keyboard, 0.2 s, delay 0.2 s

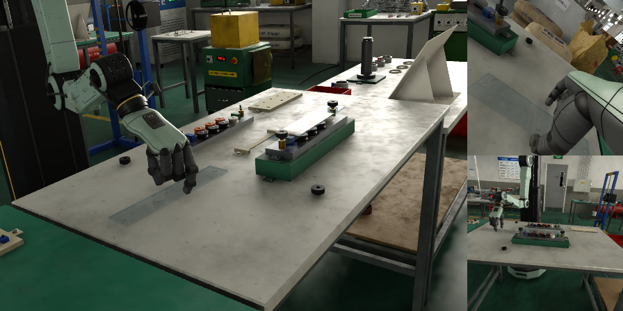R -155 410 893, 0 100 0, 77 0 -64, 42, tips 20 13 147, 20 97 146, 8 52 89, -13 48 80. Base. Camera 435, -2 37 93, 100 6 0

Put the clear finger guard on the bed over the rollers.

> x12 thumb 0 0 2 index 1 -2 0
